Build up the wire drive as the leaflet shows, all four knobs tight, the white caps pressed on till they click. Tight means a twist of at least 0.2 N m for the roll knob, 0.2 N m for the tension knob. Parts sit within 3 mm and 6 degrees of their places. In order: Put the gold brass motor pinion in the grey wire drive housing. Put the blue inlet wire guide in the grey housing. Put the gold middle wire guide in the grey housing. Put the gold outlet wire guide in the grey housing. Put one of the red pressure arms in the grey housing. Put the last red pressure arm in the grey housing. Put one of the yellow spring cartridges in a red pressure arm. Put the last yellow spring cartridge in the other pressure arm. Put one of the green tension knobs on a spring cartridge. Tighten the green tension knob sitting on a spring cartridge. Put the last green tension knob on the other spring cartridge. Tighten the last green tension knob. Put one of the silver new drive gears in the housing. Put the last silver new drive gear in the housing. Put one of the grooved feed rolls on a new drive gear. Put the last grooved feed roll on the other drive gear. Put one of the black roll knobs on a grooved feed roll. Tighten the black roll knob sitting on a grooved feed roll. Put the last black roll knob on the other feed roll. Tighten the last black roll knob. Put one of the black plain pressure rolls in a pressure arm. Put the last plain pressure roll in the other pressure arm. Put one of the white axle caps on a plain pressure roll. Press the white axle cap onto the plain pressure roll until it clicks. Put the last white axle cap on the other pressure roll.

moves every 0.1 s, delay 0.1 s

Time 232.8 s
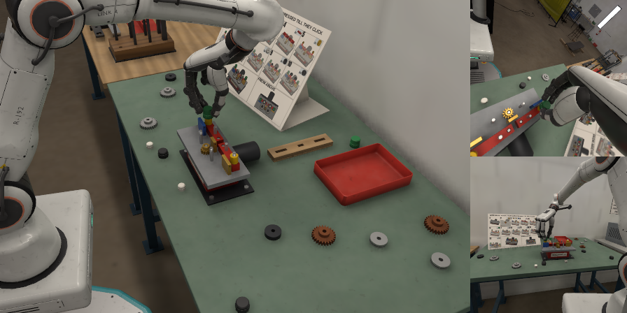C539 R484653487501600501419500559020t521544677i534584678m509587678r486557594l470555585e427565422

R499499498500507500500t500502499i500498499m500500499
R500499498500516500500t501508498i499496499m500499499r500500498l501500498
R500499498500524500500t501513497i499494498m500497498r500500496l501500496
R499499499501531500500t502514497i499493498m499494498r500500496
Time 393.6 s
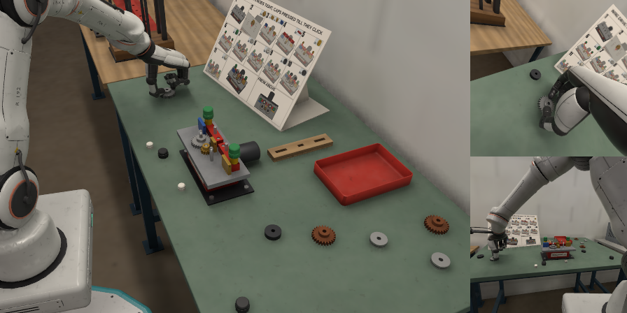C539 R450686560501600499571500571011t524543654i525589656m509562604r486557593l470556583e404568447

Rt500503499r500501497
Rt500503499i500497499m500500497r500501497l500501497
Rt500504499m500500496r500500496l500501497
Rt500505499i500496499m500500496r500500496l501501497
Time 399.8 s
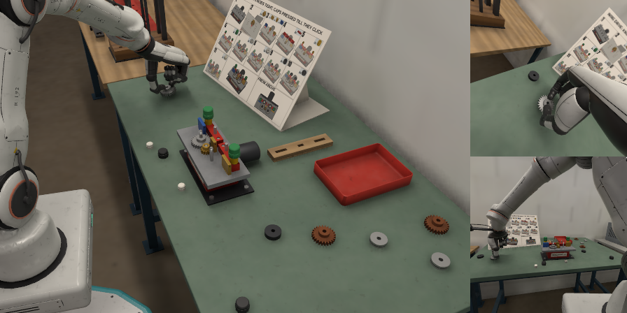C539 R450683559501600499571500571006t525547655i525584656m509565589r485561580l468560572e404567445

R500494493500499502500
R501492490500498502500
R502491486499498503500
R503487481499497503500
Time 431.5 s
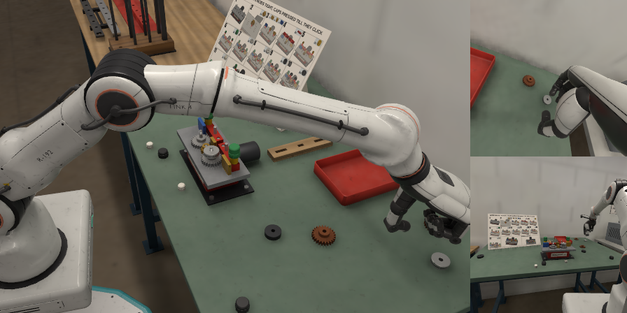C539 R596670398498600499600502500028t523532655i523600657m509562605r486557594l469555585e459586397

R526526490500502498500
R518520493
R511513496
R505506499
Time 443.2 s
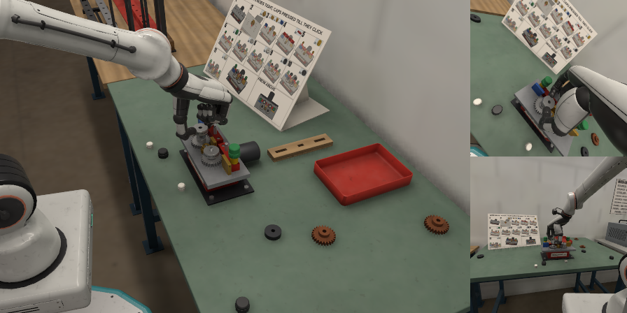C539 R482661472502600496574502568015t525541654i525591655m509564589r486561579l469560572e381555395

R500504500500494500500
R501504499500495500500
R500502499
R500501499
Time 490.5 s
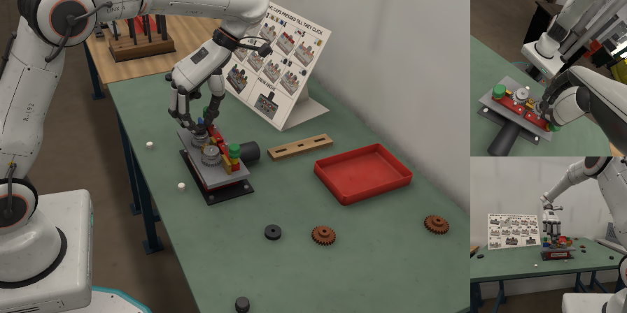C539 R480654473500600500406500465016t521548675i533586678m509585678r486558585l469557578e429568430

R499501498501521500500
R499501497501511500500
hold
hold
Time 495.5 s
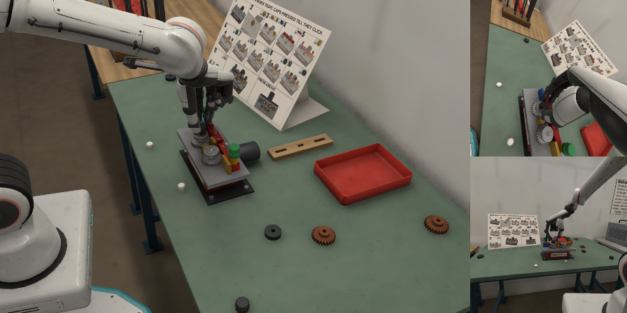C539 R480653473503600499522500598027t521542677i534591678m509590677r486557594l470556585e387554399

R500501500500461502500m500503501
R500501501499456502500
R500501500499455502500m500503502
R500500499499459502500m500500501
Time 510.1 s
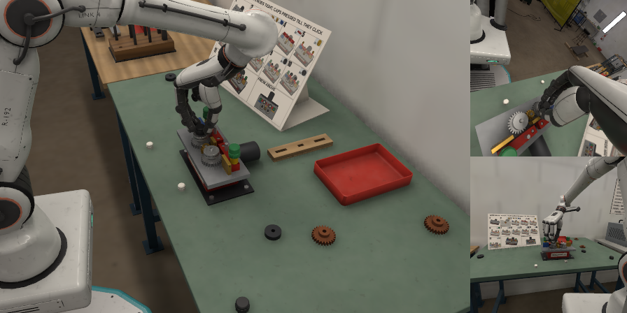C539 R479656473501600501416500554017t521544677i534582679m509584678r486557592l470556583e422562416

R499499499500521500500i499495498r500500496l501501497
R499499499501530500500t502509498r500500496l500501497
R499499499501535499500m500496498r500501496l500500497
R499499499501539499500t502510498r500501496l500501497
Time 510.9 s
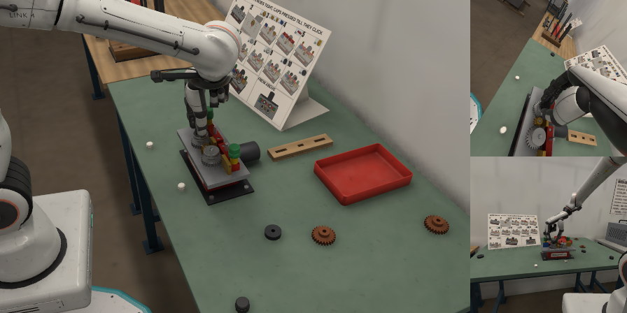C539 R479656474500600499490501599017t518544677i534580677m511585678r486558582l470558574e400555405

R506499499500537498500
R509500498499534498500t500505498i499499500m496494498r500502499
R511501497499531498500r500502499
R511502496498527499500
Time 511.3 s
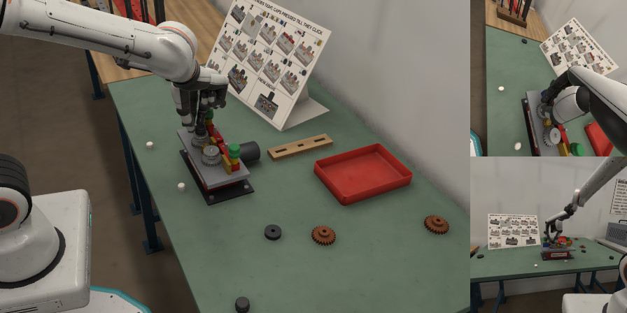C539 R477655475500600501538499592006t524553675i533577677m513586680r486560580l469559573e384554398

R511503495497524500500
R505503496498521500500t495500500
R503503496498519499500t492498501i500501500m500495498
R503503496498517499500r500499502l501499502
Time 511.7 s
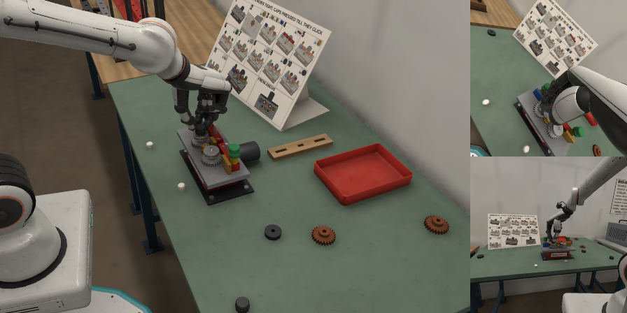C539 R480655474500600500568500573008t528553674i533577677m509587679r486561580l469559572e379555394

R503503496498517499500t492499500r500499503
R502503495499516499500
R501503496499517499500t492500500m499496498r500499502l501499502
R501504496498518499500
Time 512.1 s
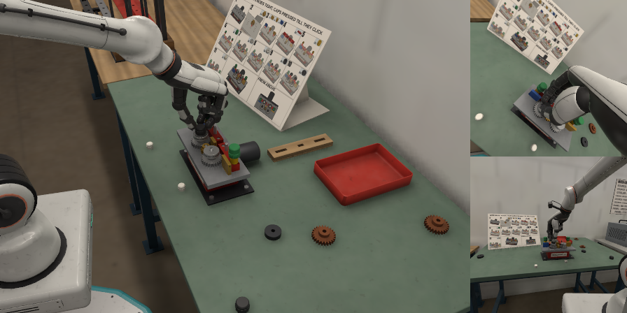C539 R480655474500600500585500553010t526551675i533577677m510587679r486560582l469558574e378556391

R501504496498520500500
R501504496498523500500
R501504496498527500500
R501504495498533500500
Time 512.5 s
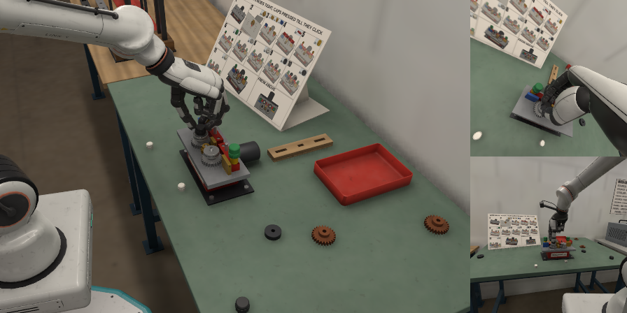C539 R480655474500600500597500525011t524550675i533578677m509588679r486559584l470558576e380555391

R500504495498538500500
R500504496498541500500
R499504496498542500500t497502499i500498500
R499504495498542501500
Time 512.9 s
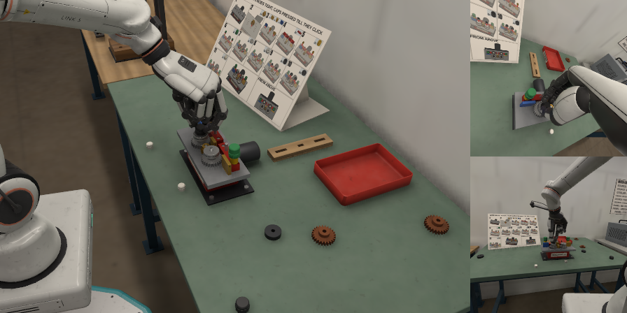C539 R481654474500600501596500471012t523550676i533578677m509588679r486559584l470558576e389554399

R498503495498542502500
R497504496498543502500
R497504497498543502500
R497504497498542502500t498504499i499498499m500496499
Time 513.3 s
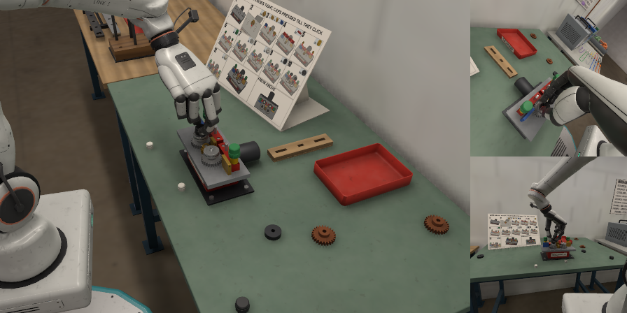C539 R482654473501600501560500420012t523549675i534578677m509587679r486559584l470558576e400556415

R497504497499542502500
R496504497500542503500
R496504498500542503500
R496504499499543502500
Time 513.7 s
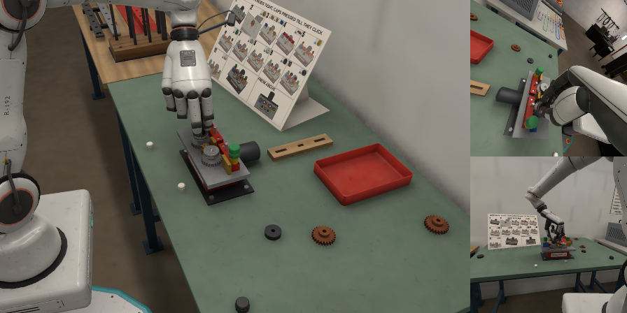C539 R481654472501600501501501400012t522549675i534577677m509586679r486559584l470558576e412561428

R495504499500542502500
R496504500501542502500
R496504500501541502500
R496503501501541502500
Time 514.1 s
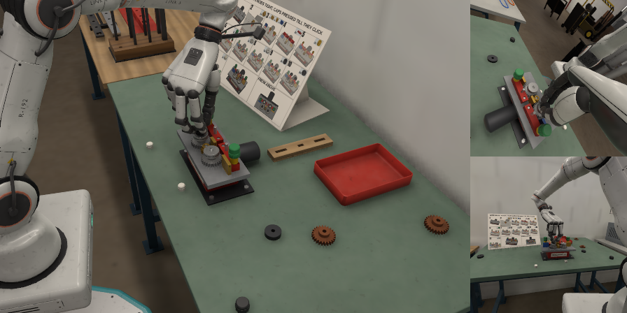C539 R481655472501600501441501419012t522549675i534578677m509586679r486559584l470558576e423567432

R496503501501541502500
R497503501501539502500
R497503501502533501500
R497503502502527501500
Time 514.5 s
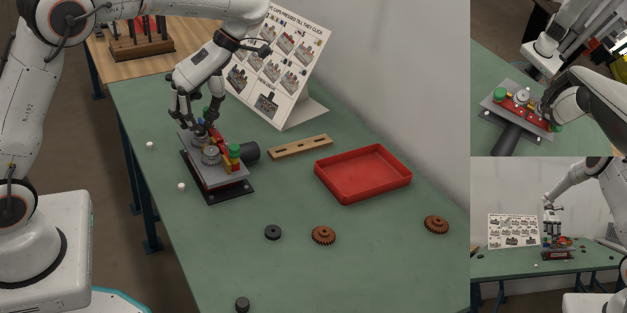C539 R480655472501600500405500468012t522549676i534578677m509586679r486559584l470558576e429568429

R498503502502518501500
R498503502502508501500t500504499
hold
hold
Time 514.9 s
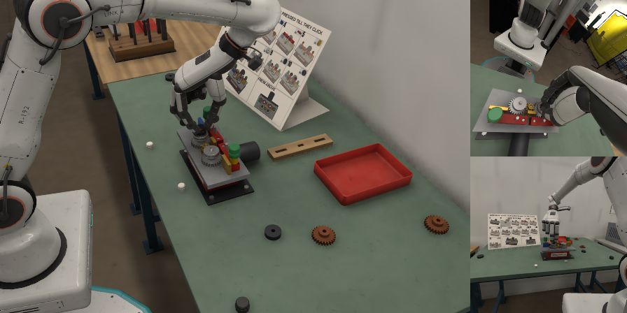C539 R480655472500600500400500496012t522548676i534578677m509586679r486559584l470558576e429567425

Rt499504499m500498499
Rt499501500i500499500m500499500
Rt500499500i500501500m500501500
Rt500499500
Rt499498500i500502500m500502500
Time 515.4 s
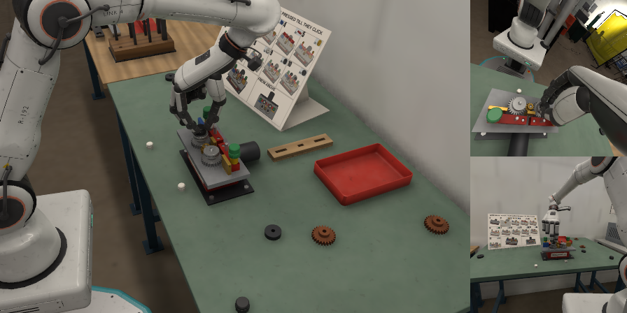C539 R480655472500600501400500496014t524547676i534578677m509587679r486559584l470558576e429567425

Rt499497500i500503500m500503500
Rt499494500i500507500m500506500r500500501l500500501
Rt498494501i500512501m500504500r500498504l500498503
Rt498494501i500512501m500502499r500498507l500498506
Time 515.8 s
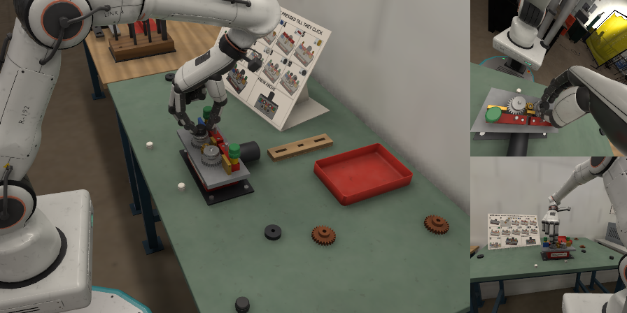C539 R480655472500600501400500496024t523542676i534584677m509591679r486559584l470557576e429567425

Rt499499501i499507501m500499499r500499507
Rt499502500i499501500l501500505
R499497498500496500500i500498500r500500503
R499495498500491500500i500498500
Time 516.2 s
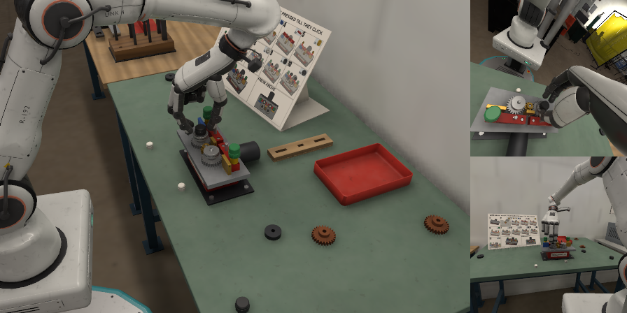C539 R480655473500600501400500495030t521541677i533593678m509591678r486558592l470555583e429567426

R500494499500486500500l500500501
R500495499500482500500
R499497499500475500500
R499498499500469499500
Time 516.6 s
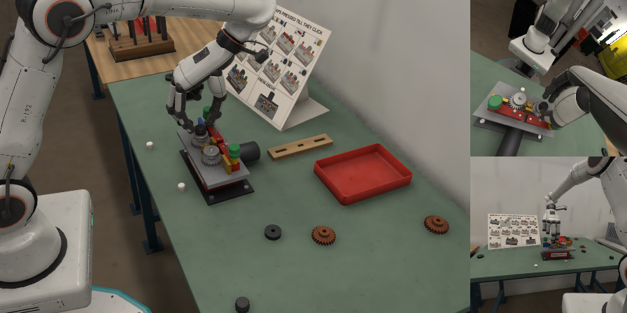C539 R480653472499600502404500471028t521541677i533591678m509591678r486557593l470555585e429567428

R500499500499461499500
R500500500499455500500
R499499500499452500500
R498499499499451499500
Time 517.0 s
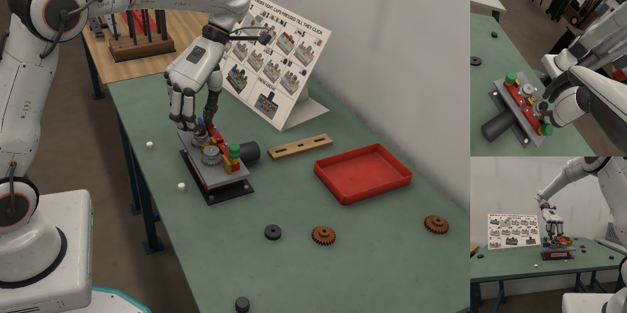C539 R480654472498600502439501421028t521541677i533591678m509591678r486557593l470556585e425567432

R498499499499452499500
R499499499499451499500
R499499499499451499500
R499498499499452499500
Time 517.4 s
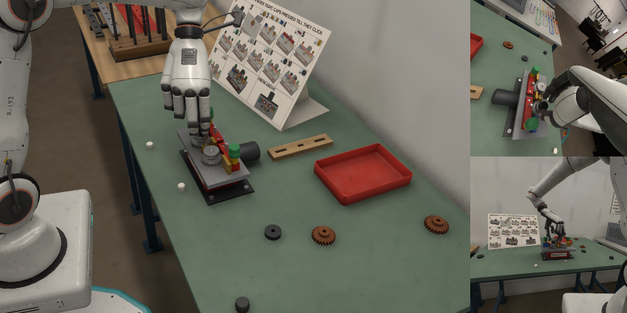C539 R481654472498600501509501400028t521541677i533591678m509591678r486557593l470556585e413561428

R499498500500451499500
R499498500501451499500
R499499499501451499500
R498499499501452499500
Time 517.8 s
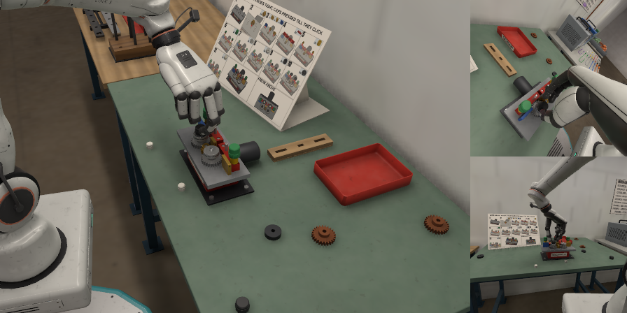C539 R481654472498600499574501433028t521541677i533591678m509591678r486557593l470556585e399556414

R499498499501451499500
R499498499502452499500
R499498498502460499500
R499498498502468499500
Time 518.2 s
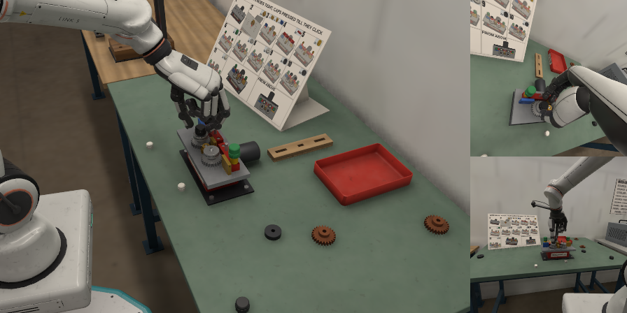C539 R481654473498600497600501499028t521541677i533591678m509591678r486557593l470556585e386554396

R500498499502472499500
R500499499502476499500
R500499499502478500500
R500499499502480500500
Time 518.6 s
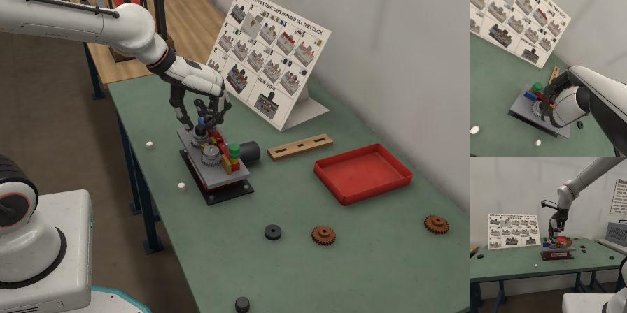C539 R480654473500600497592501539028t521541677i533591678m509591678r486557593l470556585e379556391

R501498499501482499500
R501499498501482500500
R501499499501482500500
R501499499501482500500
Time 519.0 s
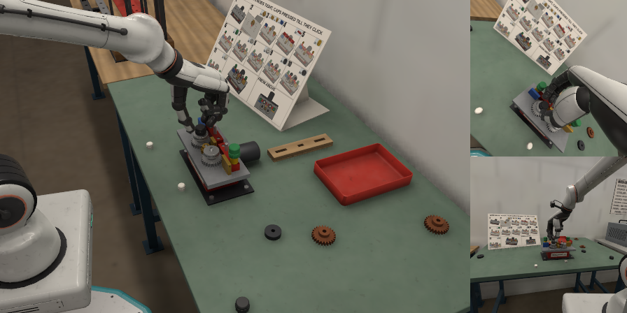C539 R481654473501600498577501564028t521541677i533591678m509591678r486557593l470556585e378556392

R500499499501481501500
R500499499501480501500
R500499500501478501500
R501499500501475501500
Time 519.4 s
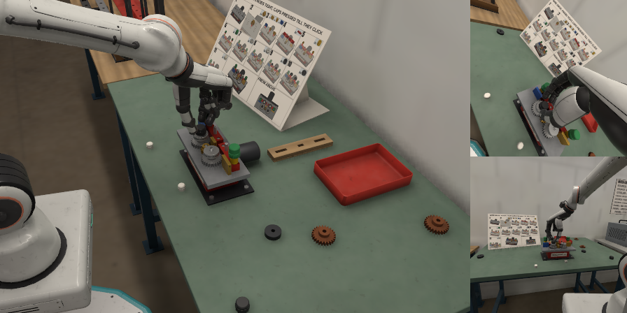C539 R480653473502600498554501584028t521541677i533591678m509591678r486557593l470556585e380555395

R501500499501473501500
R500500499501470501500
R500500499501466501500
R500501500500462502500
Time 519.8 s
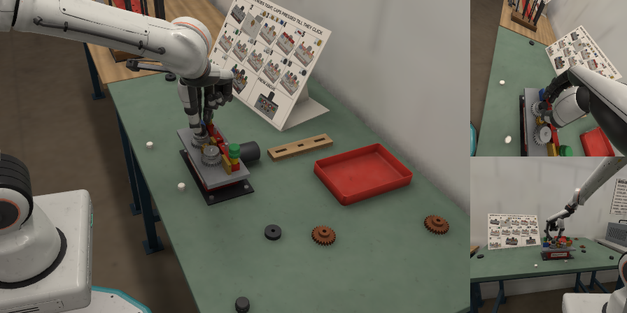C539 R480653473503600499513500599027t521541677i533591678m509589677r486557593l470556585e389554400

R499501500499457502500m500503501
R500501500499454502500
R501500499499459502500m500501500
R501501499499465502500
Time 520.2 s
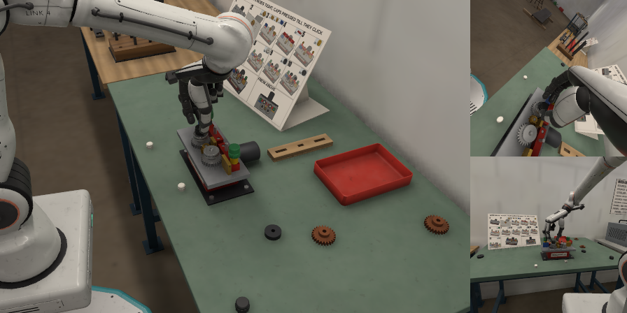C539 R480653473503600501450501586029t521541677i533591678m509592678r486557593l470556585e407556408

R500503499499472502500m500499500
R499506499499478502500t500502500i500498500m500498500
R499506499499484502500t500504499l500500499
R499505500498489501500t500502500l501500500
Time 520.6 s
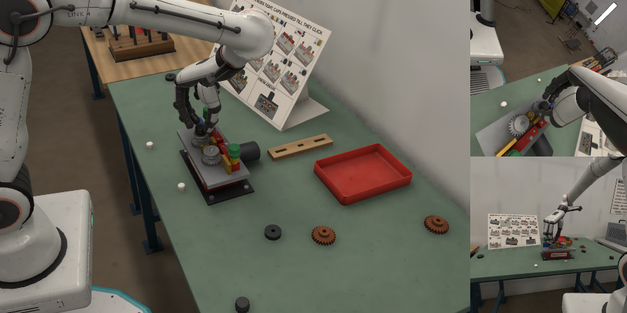C539 R480655473502600502420500560026t521542677i533590678m509590678r486557593l470556585e419560414

R499503500498494501500t500503499i500499499m500498499l500500499
Rt501507499i500497499m500496499r500500496l500501497
Rt500500501i500500501m500500501r500500501l500500501
Rt500499501i500501501m500501501
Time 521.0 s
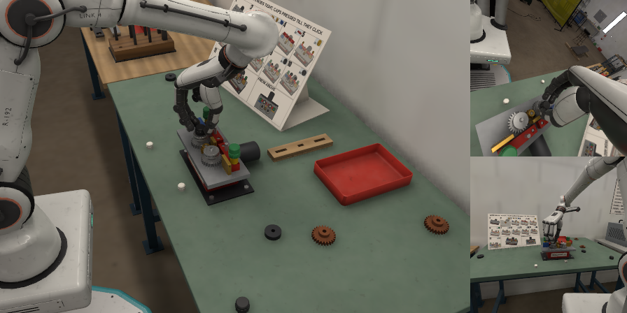C539 R480656473501600501416500554021t521545676i533587677m509587677r486557591l470556582e422562416

Ri500500501m500499500l500499502
Ri500494500m500494500
hold
Ri500493499m500495500
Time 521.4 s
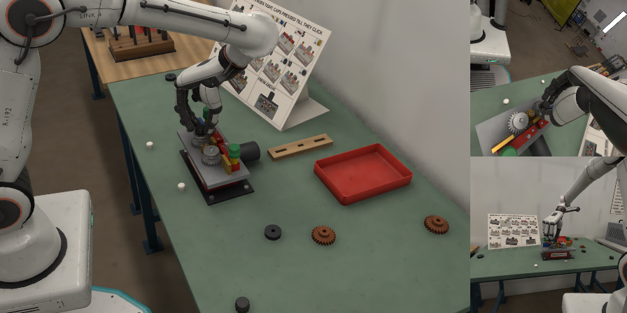C539 R480656473501600501416500554021t521543677i534585679m509585678r486557594l470555585e423562416

Rt500503499i500498499m500499499
Rt501508498i500497499m500497498r500500498l500501499
Rt501513497i499496499m499495498r500500496l501501496
Rt501513497i499495499r500500496
Rt501510497r500500496l501501496
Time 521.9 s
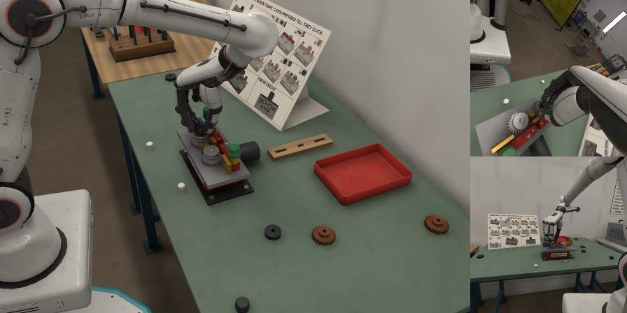C539 R480656473501600501416500554017t521545677i534583678m509584678r486557591l470556582e423562416

R500499499501501500500m500496498r500500496l501501496
R500499499501508500500r500500496
R499499499500515499500r500501496l500501497
R499499499500522499500i499495498r500501496l500500497
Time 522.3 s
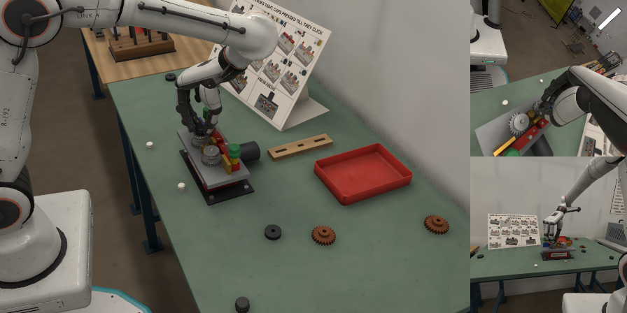C539 R480656473500600501420500561016t521545676i534583678m509583678r486557586l471557578e422561416

R499499499500528500500t501511498i499494498m500495498r499501496l500501497
R499498498501532499500t501513497r499501496l500501497
R499498498501535499500t502513497
R499498499501536499500i498494498m500494498r500502498l499501498
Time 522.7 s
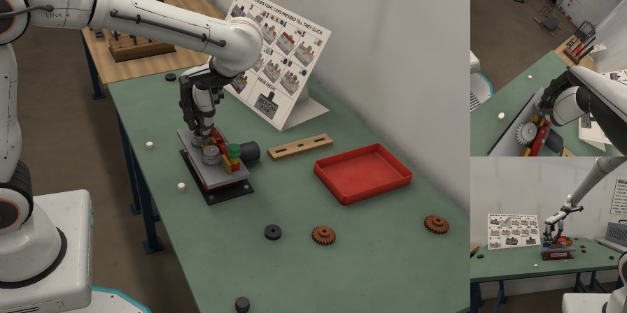C539 R480656473500600500453500589016t520546676i534582678m509584678r486558581l470558574e413558410

R499498499501535499500
R499498499501534498500r500502499
R500499499500534498500t506513497
R503499499500534499500t509513497i500498499l501500500
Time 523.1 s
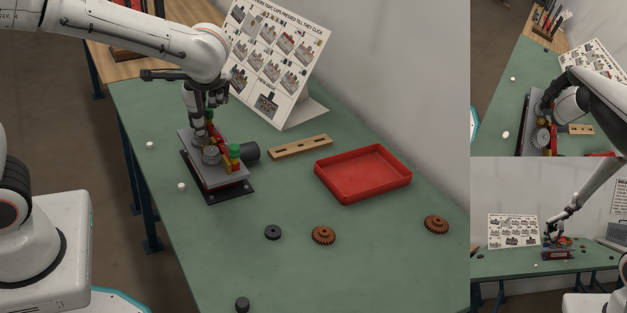C539 R479656473500600500502500600015t517545676i533578677m512586679r486560580l468559572e398555404

R507500499500531499500t504512497i500499500
R510501498499529499500
R511501497498527499500
R511502496497524499500
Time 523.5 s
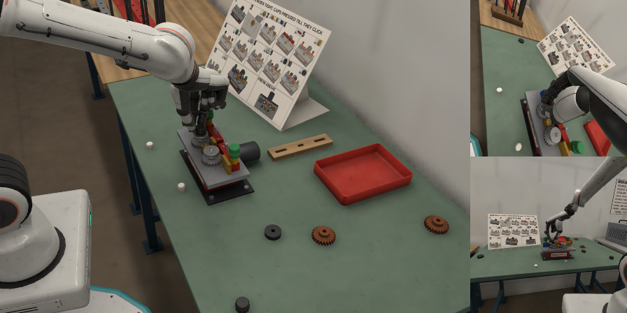C539 R477655475500600502541498591005t524555674i533577677m513586681r486561580l469559572e384554398

R510503495497523499500
R506503495497520500500
R503503496498517499500t493504499i500498499m499489495
R503503496498515499500
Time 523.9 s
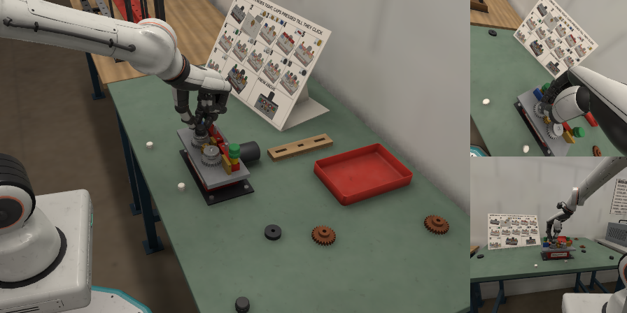C539 R480655474500600500567500574004t530557674i533577677m510587680r486561580l469559572e379555394

R503503495498514499500
R503503495498513499500
R503504495499513499500
R502504495499513499500
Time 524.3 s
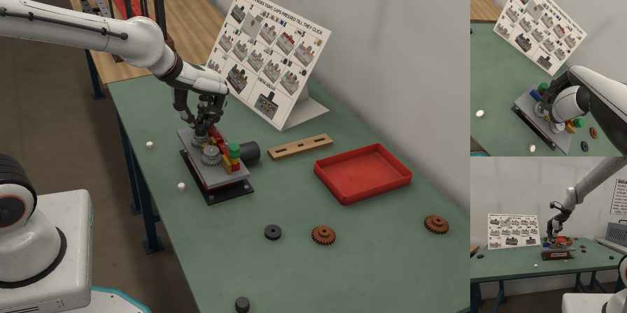C539 R480655474500600500581500559003t531557674i533577676m510586679r486561580l469559572e378556392

R502504495498514500500
R501504495498514500500
R501504495498516500500
R500504495498518500500
